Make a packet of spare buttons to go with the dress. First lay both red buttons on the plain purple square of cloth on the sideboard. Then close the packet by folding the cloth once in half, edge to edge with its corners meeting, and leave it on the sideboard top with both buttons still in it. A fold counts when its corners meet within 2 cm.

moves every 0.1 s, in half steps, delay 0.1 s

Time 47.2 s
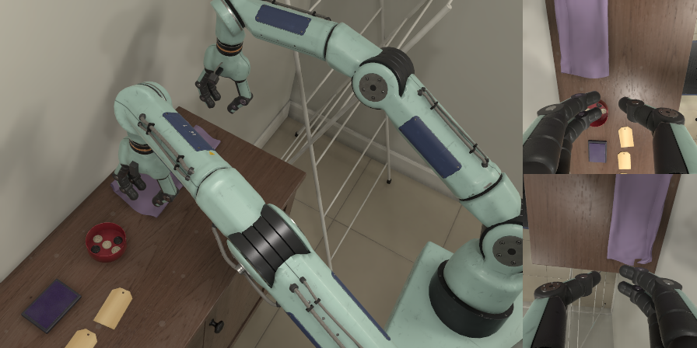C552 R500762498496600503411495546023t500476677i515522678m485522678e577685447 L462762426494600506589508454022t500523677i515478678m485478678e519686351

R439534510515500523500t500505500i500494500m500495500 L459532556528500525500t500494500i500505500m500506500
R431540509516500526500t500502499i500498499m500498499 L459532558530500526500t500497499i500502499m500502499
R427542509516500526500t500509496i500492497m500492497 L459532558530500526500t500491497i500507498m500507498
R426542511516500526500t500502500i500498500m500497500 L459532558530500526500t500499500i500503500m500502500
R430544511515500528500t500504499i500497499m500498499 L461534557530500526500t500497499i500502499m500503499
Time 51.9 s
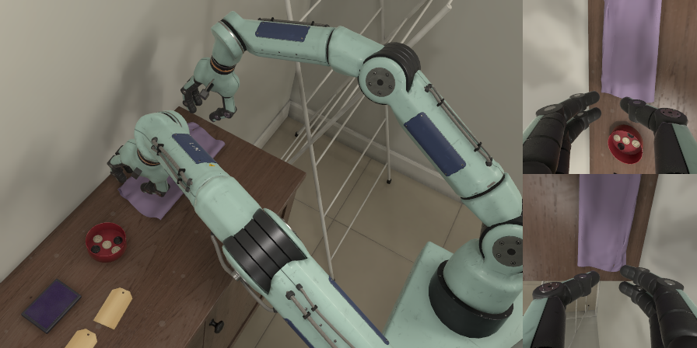C552 R495768499485598509412483545032t500472677i515526678m485527678e580681448 L456771439477594524585531458032t500528676i515474678m485474678e518685349

R555474498486500478500 L533470447472500475500
R540480500489500481500 L533472450472500475500
R521490499 L531478455476500477500
R507498499 L525484463480500481500
R503500499499500497500 L513490478
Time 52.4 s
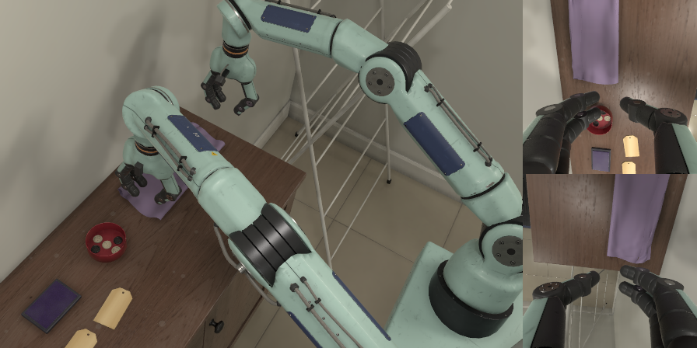C552 R506763499499600501411499546032t500472677i515526678m485527678e580682448 L465764426497600504589504454032t500528676i515474678m485474678e520687353

L506496492
R500500500
L501502498498500499500
L500500500
hold
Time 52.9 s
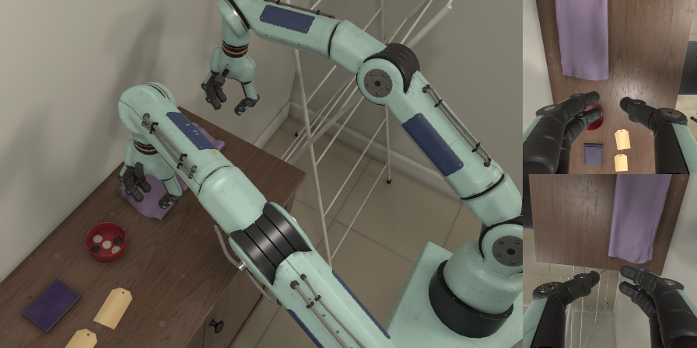C552 R506763499500600500411500546032t500472677i515526678m485527678e579683448 L466763424500600500589500454032t500528676i515474678m485474678e520688354

hold
hold
hold
hold
hold
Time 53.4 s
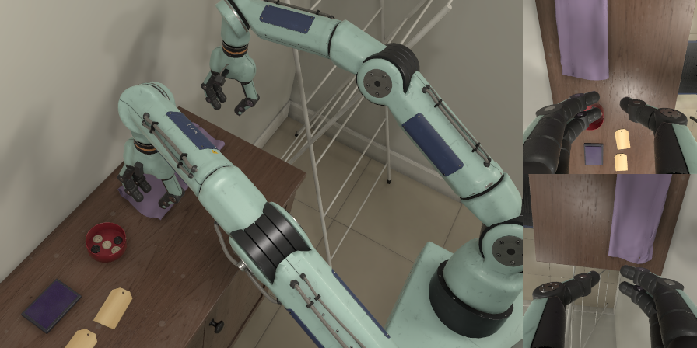C552 R506763499500600500411500546032t500472677i515526678m485527678e579683448 L466763424500600500589500454032t500528676i515474678m485474678e520688354

hold
hold
hold
hold
hold
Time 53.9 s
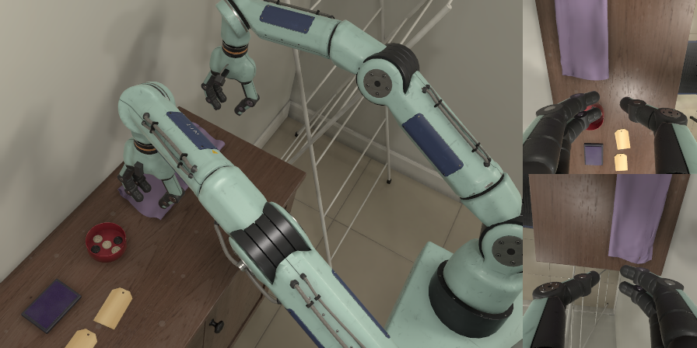C552 R506763499500600500411500546032t500472677i515526678m485527678e579683448 L466763424500600500589500454032t500528676i515474678m485474678e520688354

done
